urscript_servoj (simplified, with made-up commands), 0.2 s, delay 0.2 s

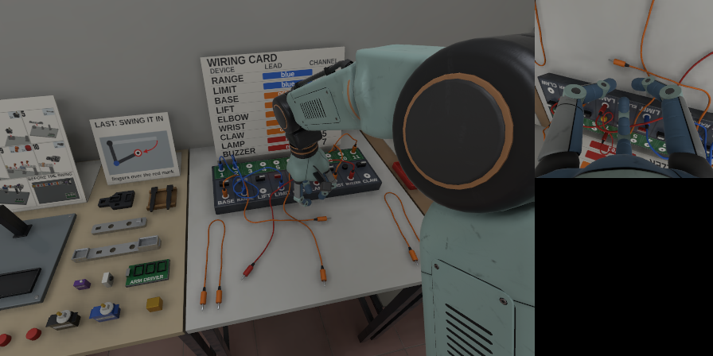R joints -7 17 96 -16 62 -53, 461 0 96, -6 -23 -97, 36 90 -23, 27, tips 0 -21 147, 19 11 147, -19 11 147. Torso joints 146. Base. Camera 63 195 598, 68 -13 -72, -19 -98 0
servoj([-0.1194, 0.2929, 1.6789, -0.2761, 1.0804, -0.9283])
rq_move(207)
set_thumb([0.000, -0.021, 0.147])
set_index([0.019, 0.011, 0.147])
set_middle([-0.019, 0.011, 0.147])
set_torso([0.146])
set_base([0.000, 0.000, 0.0000])

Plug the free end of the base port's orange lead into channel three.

servoj([-0.3135, 0.4055, 1.6997, -0.6487, 1.2233, -0.7437])
rq_move(206)
